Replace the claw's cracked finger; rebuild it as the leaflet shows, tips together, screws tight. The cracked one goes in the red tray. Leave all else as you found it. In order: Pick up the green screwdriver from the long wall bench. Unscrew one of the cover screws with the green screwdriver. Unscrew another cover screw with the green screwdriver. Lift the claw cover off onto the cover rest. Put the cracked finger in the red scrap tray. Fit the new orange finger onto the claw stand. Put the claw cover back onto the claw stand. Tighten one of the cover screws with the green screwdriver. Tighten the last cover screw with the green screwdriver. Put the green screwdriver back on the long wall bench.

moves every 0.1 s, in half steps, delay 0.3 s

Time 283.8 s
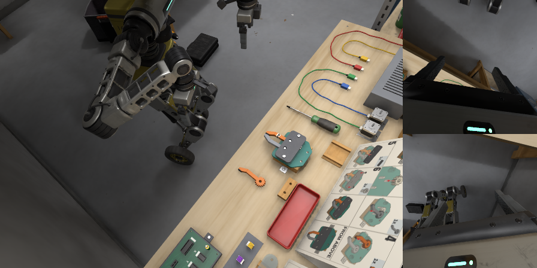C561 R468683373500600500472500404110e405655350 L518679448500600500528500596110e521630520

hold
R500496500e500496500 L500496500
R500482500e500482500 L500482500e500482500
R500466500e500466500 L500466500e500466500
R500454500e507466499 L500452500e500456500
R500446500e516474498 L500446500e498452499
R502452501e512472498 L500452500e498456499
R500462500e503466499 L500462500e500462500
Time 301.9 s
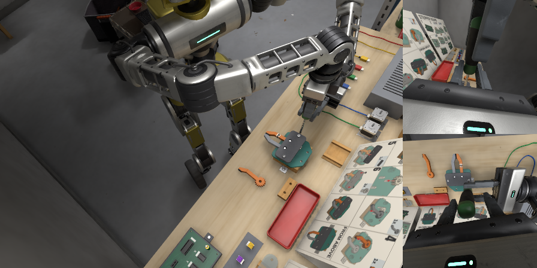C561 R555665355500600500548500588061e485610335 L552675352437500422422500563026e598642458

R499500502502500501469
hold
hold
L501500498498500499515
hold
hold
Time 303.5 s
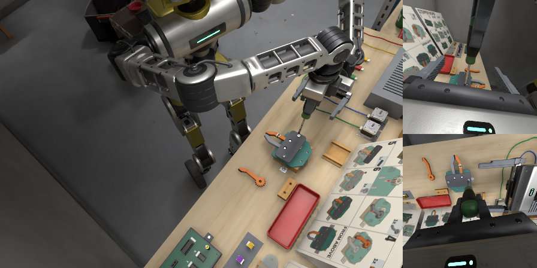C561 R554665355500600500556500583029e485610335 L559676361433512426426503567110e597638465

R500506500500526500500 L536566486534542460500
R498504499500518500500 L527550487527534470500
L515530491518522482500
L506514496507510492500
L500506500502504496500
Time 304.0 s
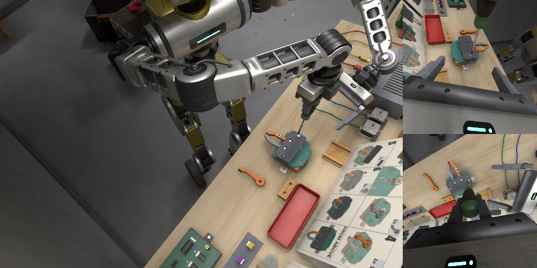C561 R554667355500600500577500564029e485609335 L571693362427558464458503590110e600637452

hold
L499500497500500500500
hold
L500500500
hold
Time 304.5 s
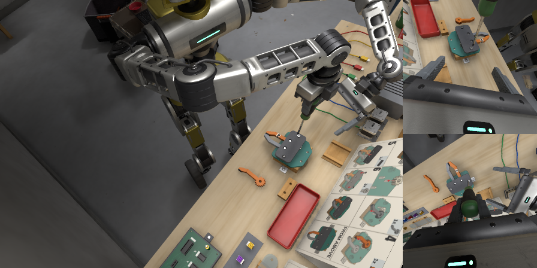C561 R554667355500600500578500562029e484609335 L572696361429565473465500594110e601638444

hold
hold
L499500502
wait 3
R498504499500486496500
R496508498501472492500
R496514498503478493500
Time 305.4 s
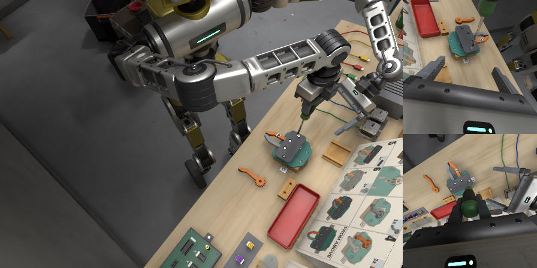C561 R554667355500600500578500562029e484609335 L572696361429565473464500593110e601638444

R498518499502484496500
R502514501500454500500
R501510503499414502500
R501510503500394500500
R501510503500388500500
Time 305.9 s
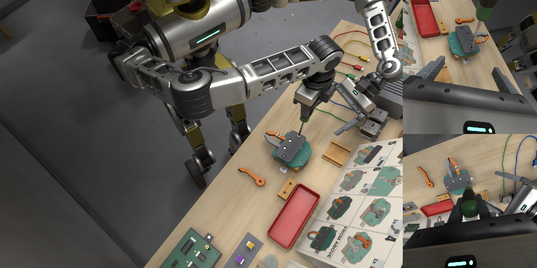C561 R553670354505600501564496577029e482611332 L572696361429565473465500593110e601638444

R501510503502388501500
R499510502502388501500
R499510502500388500500
R499510502500388500500
R499510502500388500500
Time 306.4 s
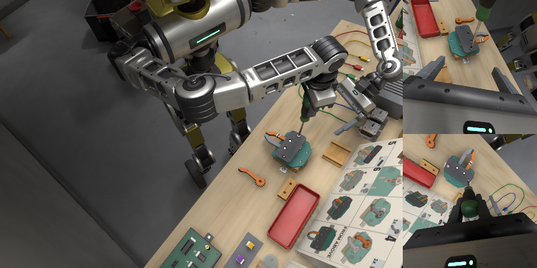C561 R554670355501600504473496596029e484615332 L572696362429565473464500593110e601638444

R497510501502388501500
R498510499502388501500
R498510499499388502500
R498510499499388502500
R497510497500388500500
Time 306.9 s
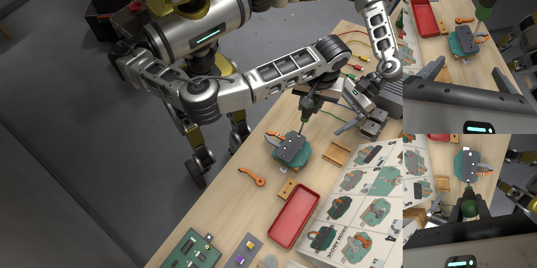C561 R553670355498600503404497526029e485618333 L572696362429565473465500593110e601638444

R497510497500388500500
R499510497499392502500
R501510498499410502500
R501510498499432502500
R499510497500462500500
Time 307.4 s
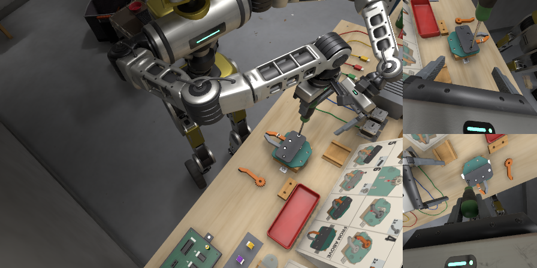C561 R553669355496600500428497431029e486620333 L572696362429565473465500593110e601638444

R501510498500486500500
R501510498
hold
R500508500498504499500
R501498498500520500500
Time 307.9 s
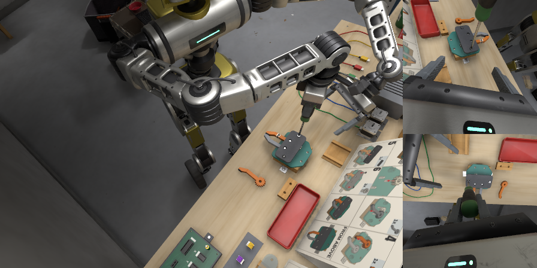C561 R553669355496600498462497408029e486620333 L572696362429565473465500593110e601638444

R501488498500542500500
R502486501500576500500
R501492503500604500500
R499498502500618500500
R500498500500620500500
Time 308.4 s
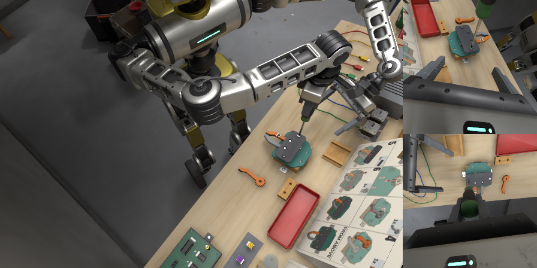C561 R553668355496600499442497418029e486619333 L572696361428565473464500593110e601638444

R502498501500620500500e496486500 L500500500
R504500502500622500500 Le501494498
R504500502500622500500
R503500499500620500500
R501502498500620500500
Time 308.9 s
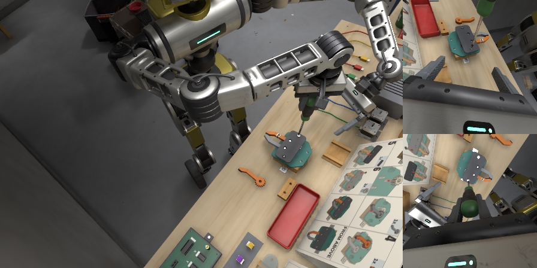C561 R553668355497600503401496513029e486617334 L572696362429565473464500593110e601638444

R503500499500620500500
R503500499500622500500
R501498498500622500500
R499500497500620500500
R500500496500620500500
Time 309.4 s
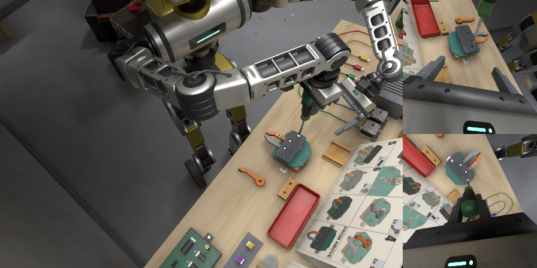C561 R554668355501600504469496595029e484614332 L572696361428565473465500593110e601637444

R499500497500620500500
R499498497500622500500
R499498497500622500500
R498500499500620500500
R496500498500620500500
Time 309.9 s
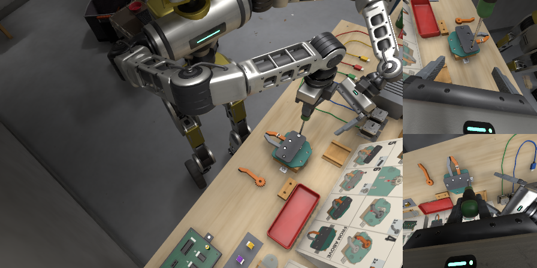C561 R554668354505600501572496570029e482609333 L572696361428565473465500593110e601637444

R496500498500616500500
R498500499500598500500
R500500500500574500500
R500500500500542500500
hold
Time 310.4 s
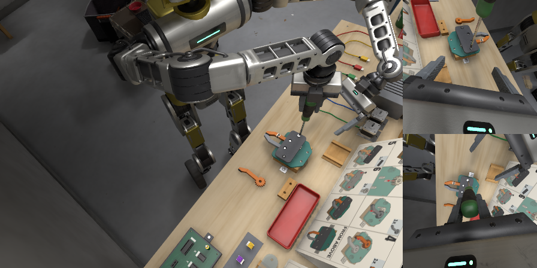C561 R553668354503600496595496469029e483603336 L572696361428565473465500593110e601637444

hold
hold
R499502502502484501500
R499504502502472501500
R497510501502478501500
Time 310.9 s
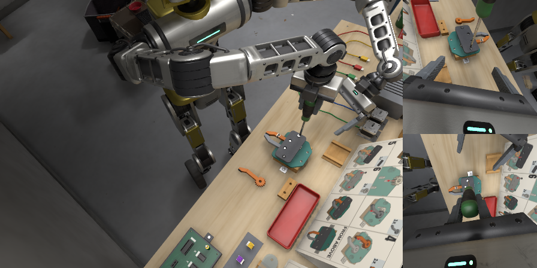C561 R553668354502600496584496445029e483602337 L572696361429565473465500593110e601637444

R499516502500484500500
R500512500500448500500
R502508501500404500500
R503508499502384501500
R504508500502380501500
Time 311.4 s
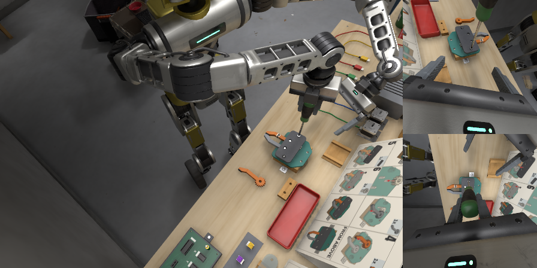C561 R553669354502600497593497464029e483603336 L572696362429565473465500593110e601637444

R504508502502378501500
R503508503500378500500
R501508503500378500500
R501508503502378501500
R501508503502378501500
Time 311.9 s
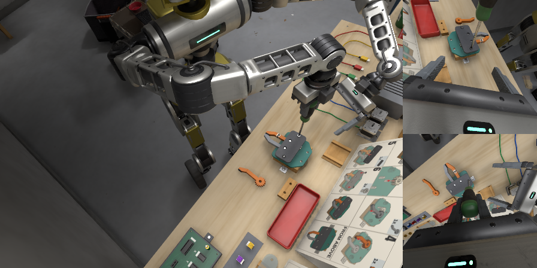C561 R554669354503600500577497564029e483609333 L572696362429565473464500593110e601637444

R499508502500378500500
R499508502500378500500
R499508502502378501500
R499508502502378501500
R498508504500378500500
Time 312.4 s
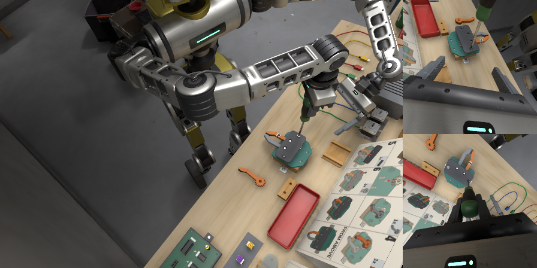C561 R554669355501600503476497597029e484614332 L572696362429565473465500593110e601637444

R497508503500378500500
R497508501500378500500
R498508499502378501500
R498508499500378500500
R498508499500378500500
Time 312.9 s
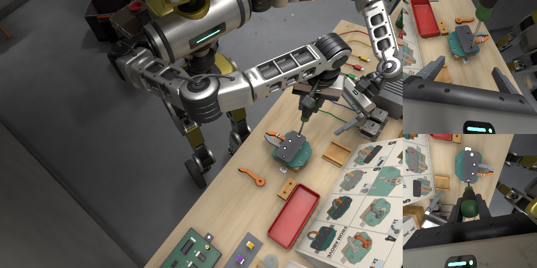C561 R553669355498600502402497521029e486617333 L572696362429565473465500593110e601637444

R499508497500382500500
R499510497500396500500
R501508498500422500500
R501498498500472500500
R503488499500524500500
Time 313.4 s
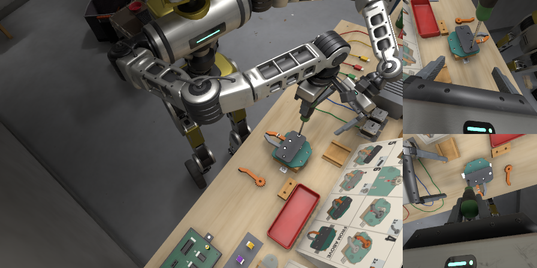C561 R553669355497600499437497423029e486619333 L572696362429565473465500593110e601637444

R503488499500572500500
R502494501500604500500
R502498501500618500500
R502498501500620500500
R502500501500622500500
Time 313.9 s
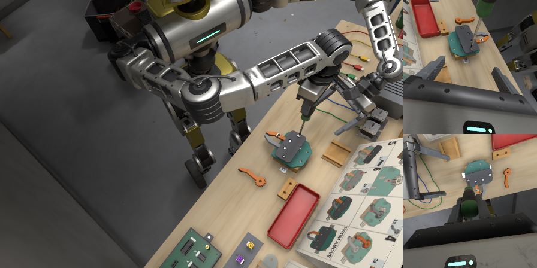C561 R553668355496600499428497431029e486618334 L572696362428565473465500593110e601637444

R502500501500622500500e494486500
R503500499500620500500
R503498499500620500500
R500498500500620500500
R500500500500620500500
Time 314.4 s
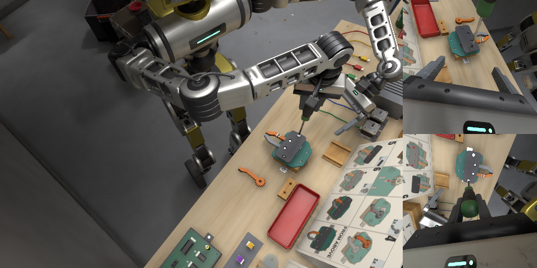C561 R553668355497600503406497535029e486616334 L572696361429565473464500593110e601637444

R501500498500622500500
R502500496500622500500
R500500496499620502500
R499500497500620500500
R499500497500620500500
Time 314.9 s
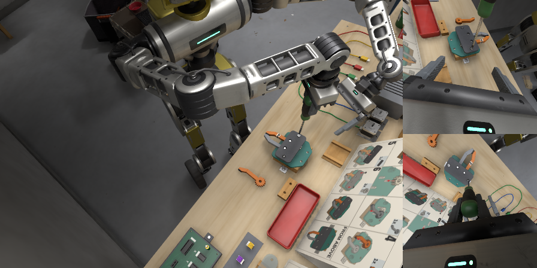C561 R554668355502600504491496600029e484613333 L572696361429565473464500593110e601638444

R499498497500622500500
R498500499500622500500
R498500499500620500500
R498500499500620500500
R498498499499618502500
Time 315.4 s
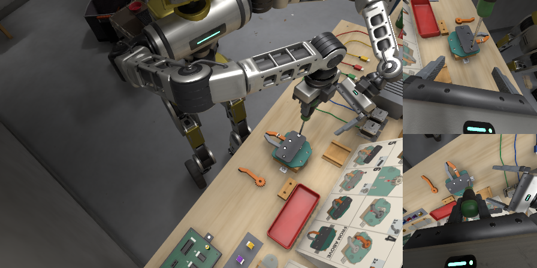C561 R554668354504600501586496552029e482608333 L572696361428565473465500593110e601638444

R497498501500598500500
R498500499500574500500
R498500499500540500500
R500500500502514501500
hold
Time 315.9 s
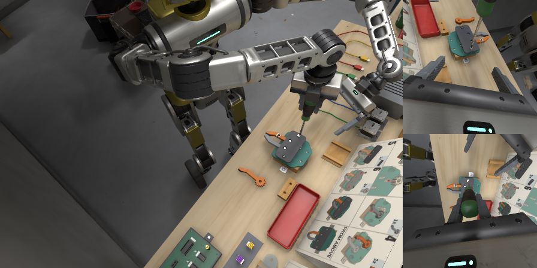C561 R553668354502600497590496456029e483603337 L572696362428564473465500593110e601638444

R500500500500500500500
R500500500500496500500
R499500502500484500500
R497502501500474500500
R497510501500480500500
